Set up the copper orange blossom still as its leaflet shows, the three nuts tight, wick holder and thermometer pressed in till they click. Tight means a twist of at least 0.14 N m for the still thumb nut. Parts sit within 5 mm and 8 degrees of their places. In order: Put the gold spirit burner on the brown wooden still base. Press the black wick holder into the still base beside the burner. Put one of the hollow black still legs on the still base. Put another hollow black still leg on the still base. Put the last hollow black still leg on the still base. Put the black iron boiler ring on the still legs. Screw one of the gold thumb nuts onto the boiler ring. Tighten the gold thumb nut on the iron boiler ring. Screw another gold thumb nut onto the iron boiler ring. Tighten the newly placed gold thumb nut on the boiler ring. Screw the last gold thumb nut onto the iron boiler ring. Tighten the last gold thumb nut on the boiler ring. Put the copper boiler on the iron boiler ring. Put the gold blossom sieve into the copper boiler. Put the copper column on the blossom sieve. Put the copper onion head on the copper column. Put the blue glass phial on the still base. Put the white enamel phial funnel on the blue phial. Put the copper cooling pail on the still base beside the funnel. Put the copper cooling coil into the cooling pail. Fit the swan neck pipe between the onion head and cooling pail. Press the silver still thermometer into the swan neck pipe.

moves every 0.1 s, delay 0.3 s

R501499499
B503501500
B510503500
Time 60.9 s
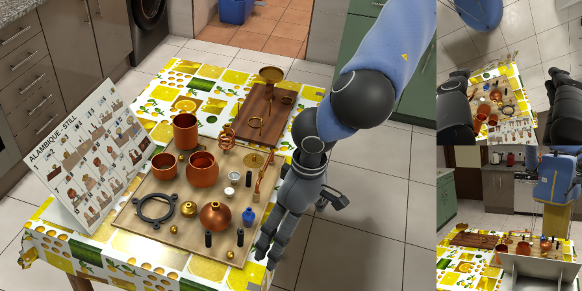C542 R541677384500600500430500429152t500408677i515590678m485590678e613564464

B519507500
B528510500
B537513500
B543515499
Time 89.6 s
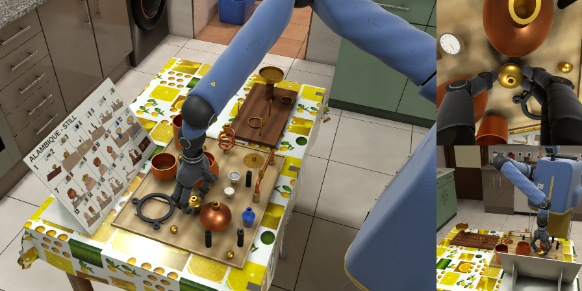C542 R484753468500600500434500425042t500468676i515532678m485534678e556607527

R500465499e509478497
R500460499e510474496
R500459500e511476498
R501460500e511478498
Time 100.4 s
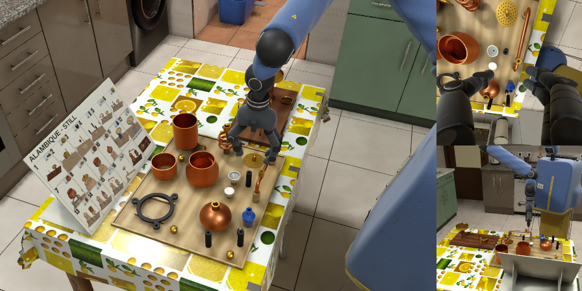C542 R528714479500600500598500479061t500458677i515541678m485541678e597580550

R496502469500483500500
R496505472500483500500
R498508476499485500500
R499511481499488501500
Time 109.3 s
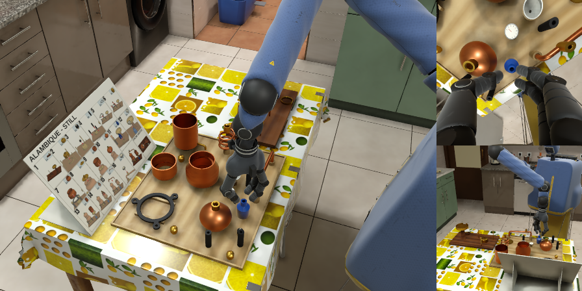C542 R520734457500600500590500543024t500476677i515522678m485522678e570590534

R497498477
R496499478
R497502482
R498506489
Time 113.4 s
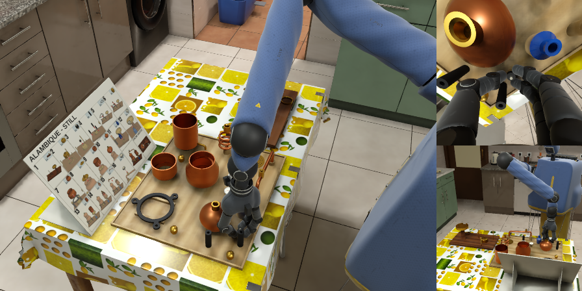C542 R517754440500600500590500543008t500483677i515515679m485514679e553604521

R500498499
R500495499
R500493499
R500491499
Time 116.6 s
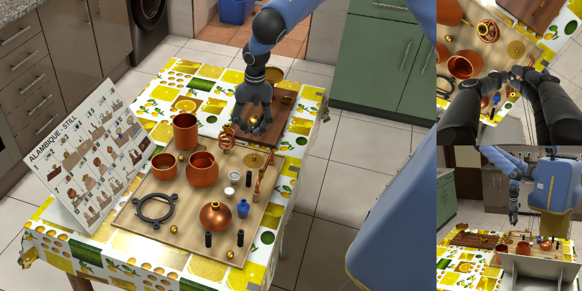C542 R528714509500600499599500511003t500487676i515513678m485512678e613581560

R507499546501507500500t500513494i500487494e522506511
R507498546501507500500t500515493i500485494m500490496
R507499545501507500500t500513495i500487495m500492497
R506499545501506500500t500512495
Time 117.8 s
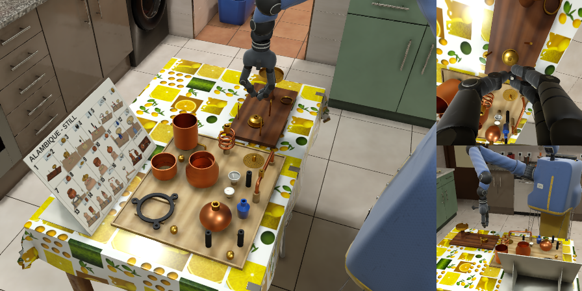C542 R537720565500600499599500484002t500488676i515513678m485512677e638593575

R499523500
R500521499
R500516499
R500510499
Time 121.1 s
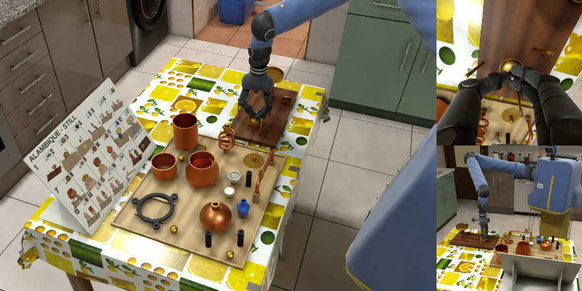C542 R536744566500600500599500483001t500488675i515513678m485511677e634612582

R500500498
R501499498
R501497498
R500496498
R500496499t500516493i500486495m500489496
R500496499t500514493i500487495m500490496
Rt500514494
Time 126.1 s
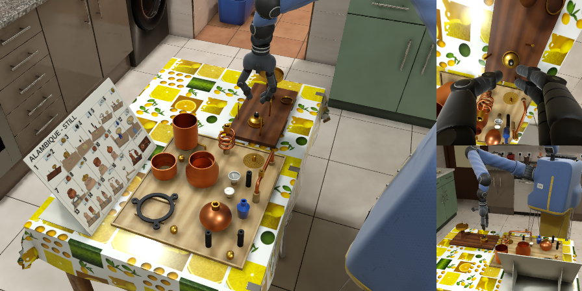C542 R536721564499600500599501483024t500476676i515523678m485523678e639600579

R492498447500503500500e479498494
R492499446499503500500e476500494
R492499446499503500500e474500492
R492498447499503500500e473500491
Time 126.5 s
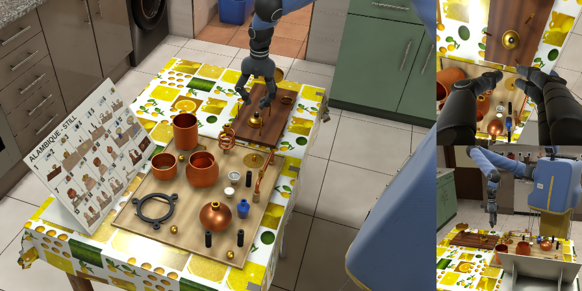C542 R534717549500600500598500480024t500476676i515523678m485523678e634596575

R492498447499503500500e471500489
R490498446499503500500e469500487
R491500446500503500500
R492499448500503500500
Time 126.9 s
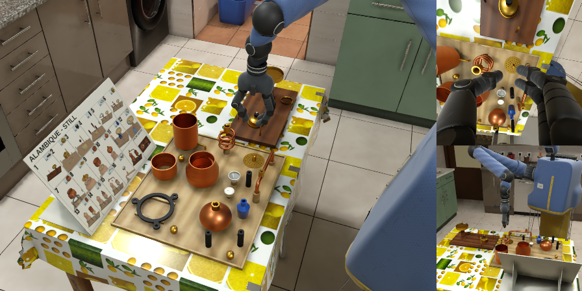C542 R530717523500600500597500475024t500476676i515523678m485523678e622594571

R493499447499503500500
R493499447499503500500e468500482
R493500446499502500500e466499479
R492500445499502500500
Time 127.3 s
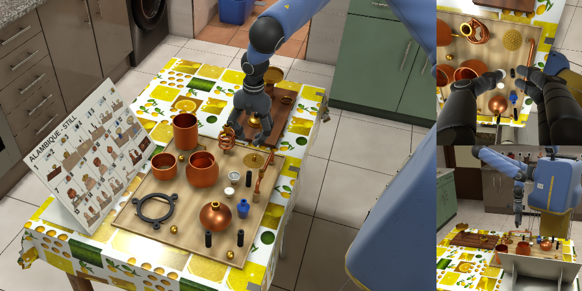C542 R526717499500600501595500470024t500476676i515523678m485523678e607593564

R493500446499503500500
R494500446500503500500
R494500447500503500500
R493500447499503500500e468502470
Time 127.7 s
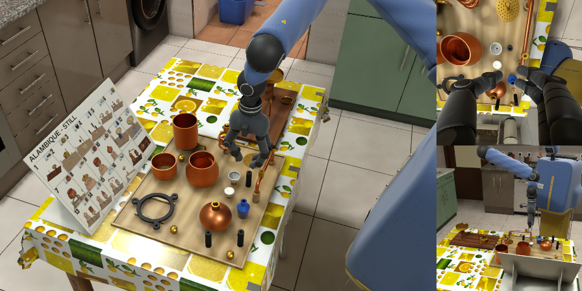C542 R523717478500600500594500467024t500476676i515523678m485523678e590592554

R493500449499503500500
R494500450499503500500
R496504459500502500500
R498508469500501500500
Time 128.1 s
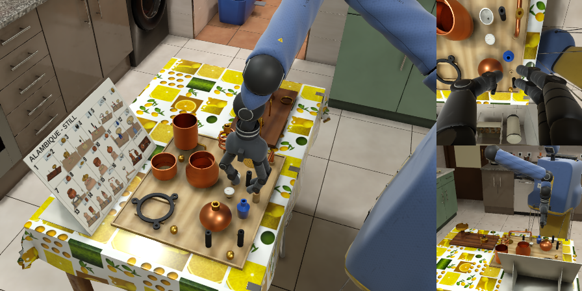C542 R520717452500600500592500462024t500476676i515523678m485523678e574593540

R498512479499501500500
R498514487
R499517491
R499519493500500501500e491512496
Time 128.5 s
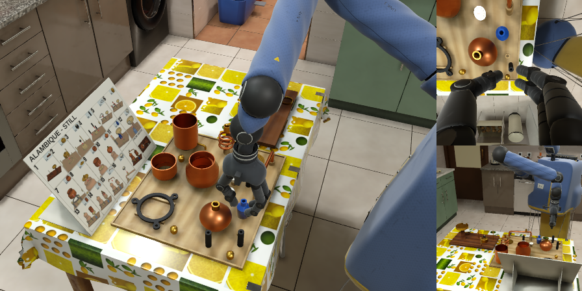C542 R518719437501600500591500459024t500476676i515523678m485523678e562595527

R499520495e492512497
R500520498
R500515499
R501508499
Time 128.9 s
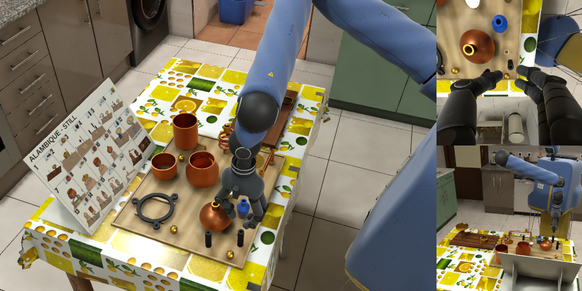C542 R517728432500600500591500458024t500476676i515523678m485523678e557600524

R501503499
hold
hold
hold
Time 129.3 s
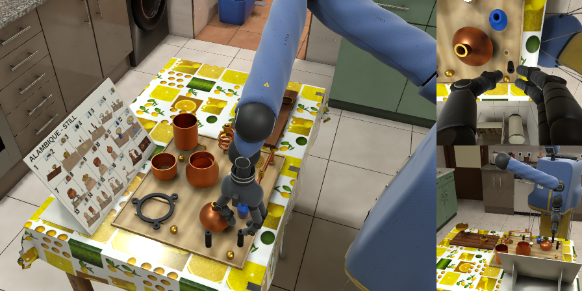C542 R517734432500600500591500458024t500476676i515523678m485523678e555605524

hold
hold
R500500500
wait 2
R501499499
hold
R500500499
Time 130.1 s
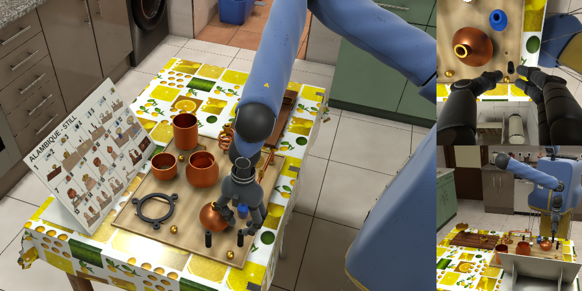C542 R517735432500600500591500458024t500476676i515523678m485523678e555605524

R500502499
R500505499
R500508498
R500510498
R500509499
R500508500
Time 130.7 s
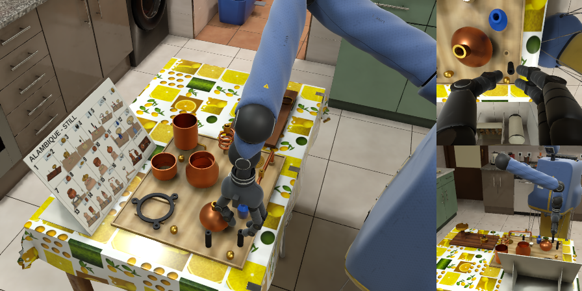C542 R517736432500600500591500458024t500476676i515523678m485523678e554606524

R501508500
R501508499
R500508499
R500508499
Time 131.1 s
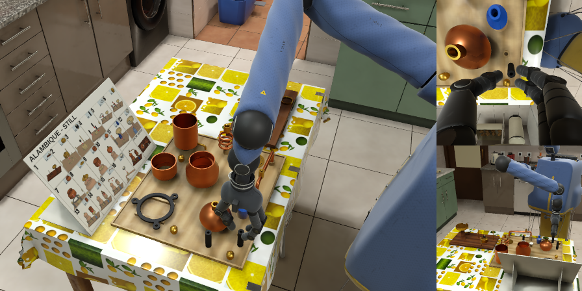C542 R517740432500600500591500458024t500476676i515523678m485523678e553609524

R500506499
R500503499
hold
hold
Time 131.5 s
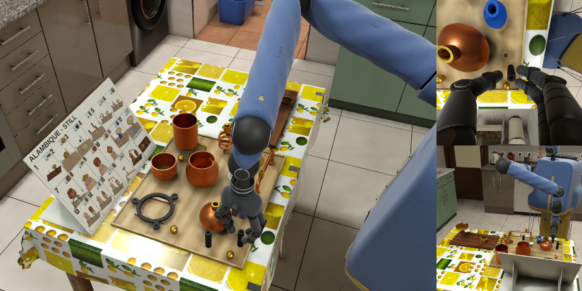C542 R517744432500600500591500458024t500476676i515523678m485523678e552612524

hold
Rt500505500i500495500m500495500
hold
Rt500505500i500495500m500495500
Rt500505500i500495500m500495500
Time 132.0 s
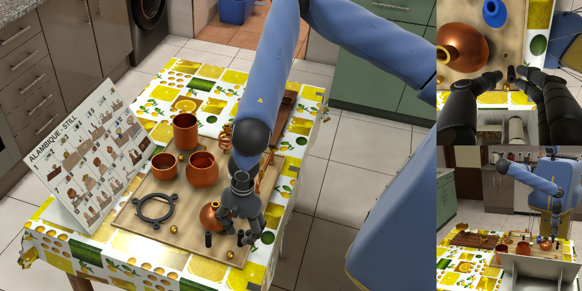C542 R517745432500600500591500458024t500476676i515523678m485522678e551613524

Rt500504500i500495500m500495500
Rt500505500i500495500m500495500
Rt500505500i500495500m500495500
Rt500499500i500500499m500495500
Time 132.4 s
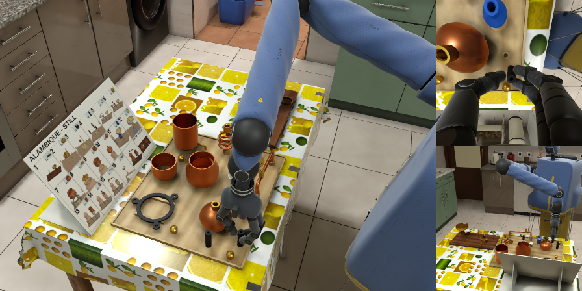C542 R517745432500600500591500458011t500483676i515516678m485516678e551613524

Rm500494500
Rt500503499i500497499m500498499
Rt500507498i500495499m500497498
Rt500508498i500494499m500497498
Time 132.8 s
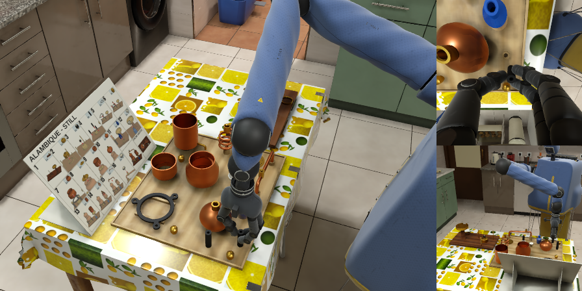C542 R517745432500600500591500458006t500485677i515514679m485513679e551613524

hold
Rt500509496i500492497m500494497
Rt500513494i500489496m500491496
Rt500513494m500490496
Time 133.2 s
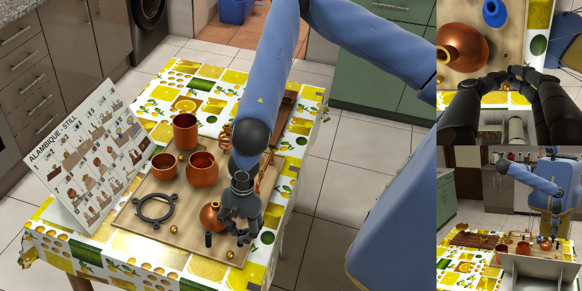C542 R517745432500600500591500458004t500486677i515513678m485511678e551613524

Rt500513494
R501498499i500488495m500491496
R501494499t500513494
R500487499
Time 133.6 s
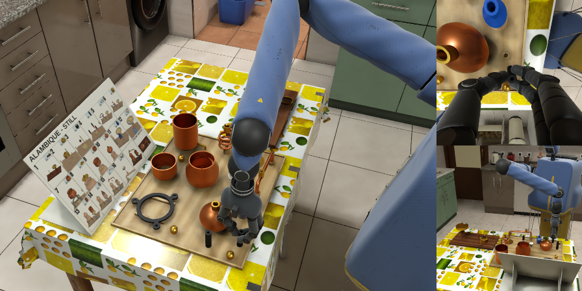C542 R517745432500600500591500458001t500487676i515513678m485509677e551613524

R500480499e506485501
R500473499e509480501
R500466500t500515494i500487495m500490496e511478502
R501460499t500516493i500486494m500489495e513475503
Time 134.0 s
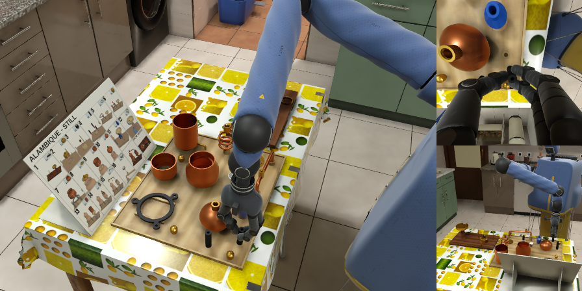C542 R517742432500600500591500458001t500487676i515513678m485509677e552611524

R502457499e515473503
R501456500e516474503
R499457501e516475503
R500462506e517478505
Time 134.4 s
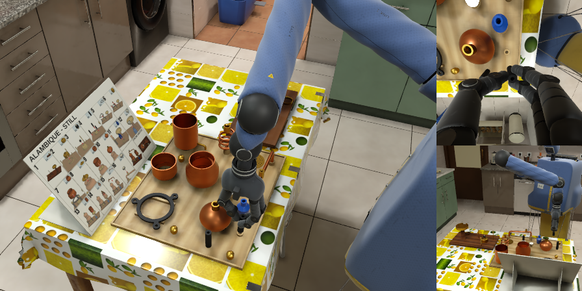C542 R517728432500600500591500458001t500488676i515513678m485509677e557601524

R503468512
R506475520
R508482531
R511489540
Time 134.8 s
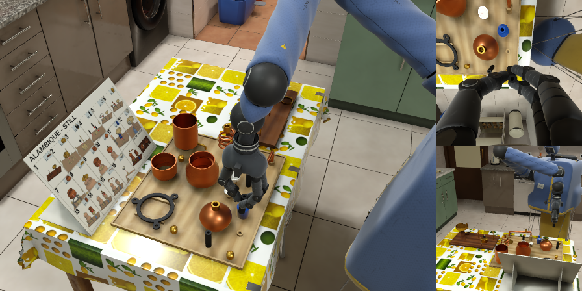C542 R517708435499600500591500458000t500488676i515513678m485509677e564589526

R512496547e533499534
R512499550e536501534
R512500551e538503534
R513500551e539500530
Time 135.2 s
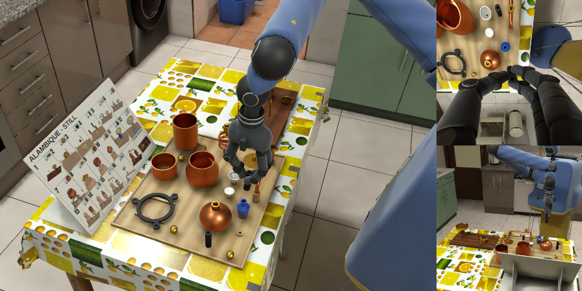C542 R521702450500600499591500459000t500488676i515513678m485509677e576585536

R513498551e543485521
R514497551e544484518
R513497551e542496521
R511499551e538504522
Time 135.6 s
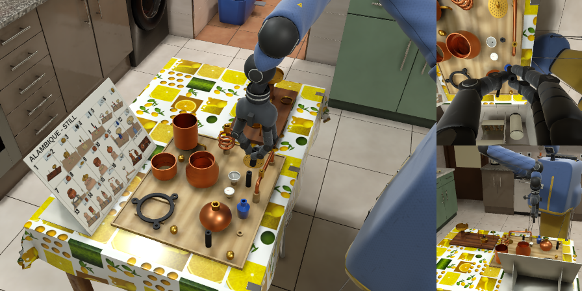C542 R526702471500600499591500459000t500488676i515513678m485508677e594585551

R509500551e534506520
R509500549e533506518
R511500549e534507517
R512499550e535507516
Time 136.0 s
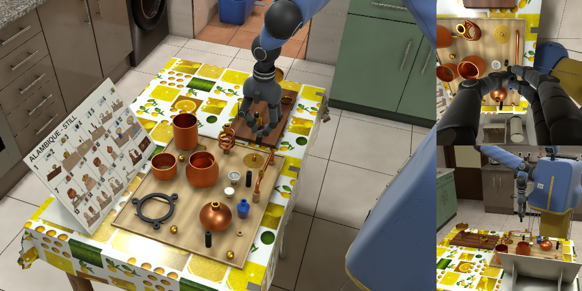C542 R533702497500600499591500459000t500488676i515513678m485508677e613581560

R513499550e533507514
R512499551e532507513
R512498551e530507511
R512498552e528507510
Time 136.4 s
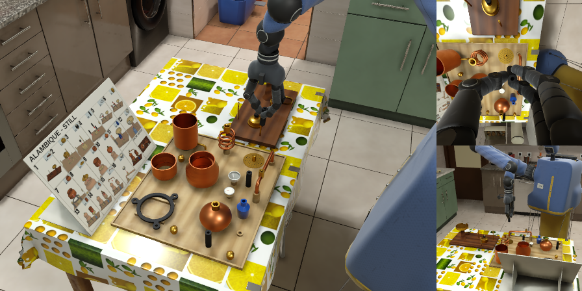C542 R538702520500600499591500459000t500488676i515513678m485508677e629584568

R512497552e526507508
R512497551e524507507
R512498550e522507506
R511499547e517506505
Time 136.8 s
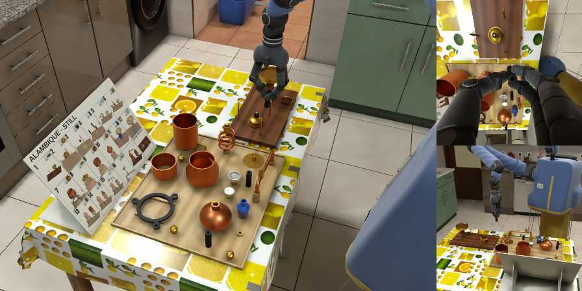C542 R543702544500600499591500459000t500488676i515513678m485508677e643587573

R509501542
R507504533
R504507521
R503510513
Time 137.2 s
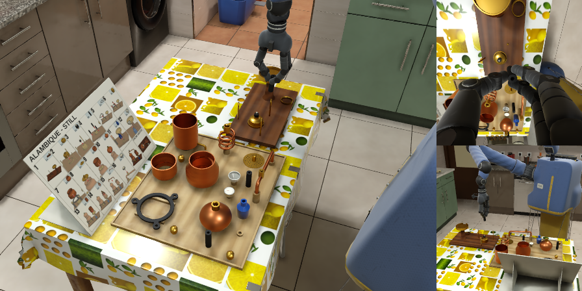C542 R548703566500600499591500458000t500488676i515513678m485508677e653589576

R502512509
R502514505
R502515503
R502516501e498509503
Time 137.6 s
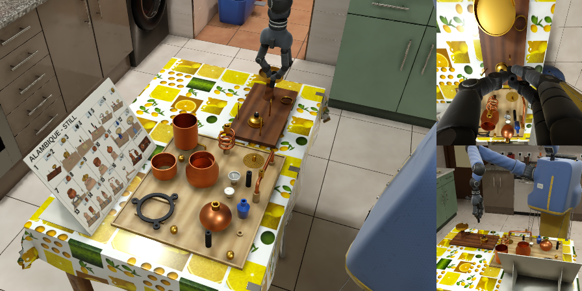C542 R550706575500600499591500459000t500488676i515513678m485508677e656593578

R501518500e496509503
R500516498
R499510498
R499505498
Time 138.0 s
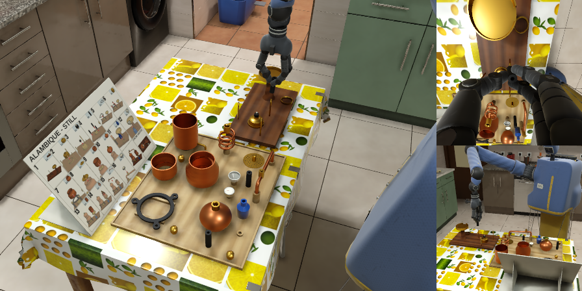C542 R551715578500600499591500458000t500488676i515513678m485508677e656596579

hold
hold
hold
hold
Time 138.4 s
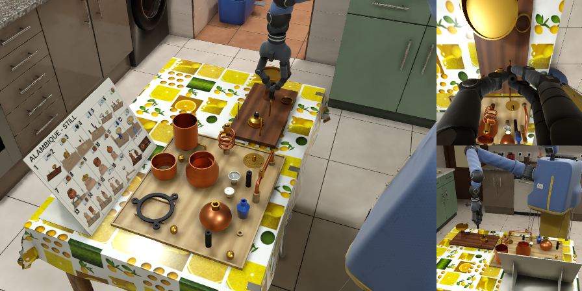C542 R551720578500600500591500458000t500488676i515513678m485508677e655599580

hold
hold
R500497498
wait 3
R499500499501500498500
R498500498501500496500
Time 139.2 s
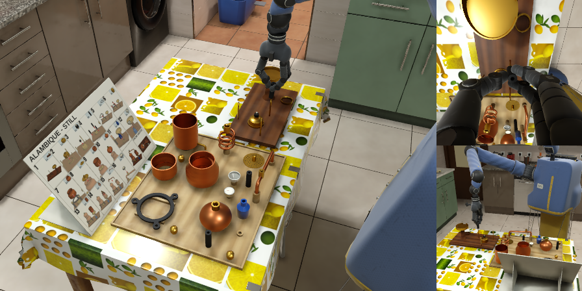C542 R551719578500600500591500458000t500488676i515513678m485508677e655599580

R497500498501500495500
R498500499501500496500
R499500499501500498500
hold
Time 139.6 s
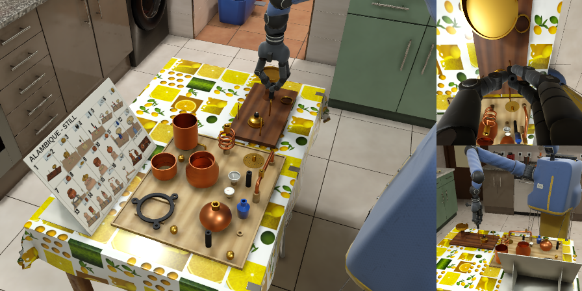C542 R550720578504600500591497458000t500488676i515513678m485508677e651598580

R501498498
hold
hold
R500499498500500499500
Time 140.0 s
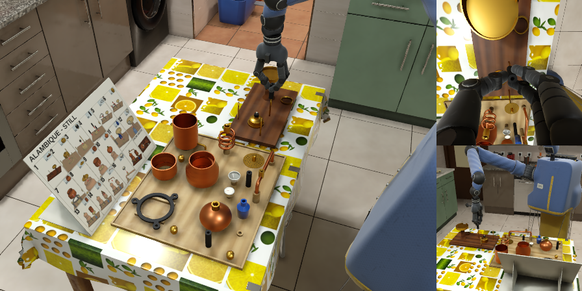C542 R550720578506600501591495458000t500488676i515513678m485508677e648598579

R500500498
R500501499
R501502499
R501502498500500499500
